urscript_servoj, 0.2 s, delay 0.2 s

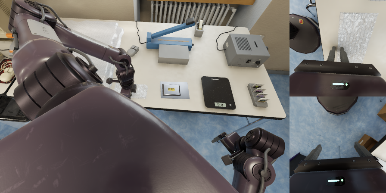R joints -2 4 -24 113 7 -110 28, 394 -98 852, 0 0 -100, 17 98 0, 110. L joints 18 85 -62 108 -47 -16 55, 283 417 753, 0 0 -100, 76 65 0, 15. Torso joints 761. Camera 96 53 1455, 32 38 -87, 77 -64 0
servoj([-0.0426, 0.0653, -0.4197, 1.9720, 0.1207, -1.9114, 0.4828]) # right
rq_move(0) # right
servoj([0.3065, 1.4911, -1.0901, 1.8770, -0.8280, -0.2873, 0.9596]) # left
rq_move(219) # left
set_torso([0.761])

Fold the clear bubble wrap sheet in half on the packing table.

servoj([-0.0398, 0.0645, -0.4211, 1.9693, 0.1206, -1.9124, 0.4843]) # right
servoj([0.3084, 1.4794, -1.0875, 1.8534, -0.8308, -0.2806, 0.9690]) # left
